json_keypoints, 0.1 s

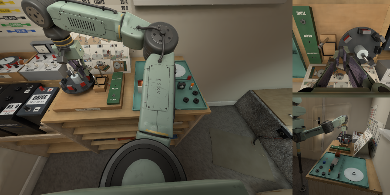R 667 280 140, 9 0 -100, 0 100 0, 9. Base. Head -3 52. Camera 231 -4 468, 62 -4 -78, -6 -100 0
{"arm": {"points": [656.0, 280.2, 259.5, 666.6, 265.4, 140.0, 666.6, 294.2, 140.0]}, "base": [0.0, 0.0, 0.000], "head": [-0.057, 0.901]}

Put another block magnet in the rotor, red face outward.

{"arm": {"points": [656.0, 279.0, 249.5, 666.6, 268.8, 130.0, 666.4, 288.8, 130.0]}, "base": [0.0, -0.1, 0.000], "head": [-0.055, 0.899]}
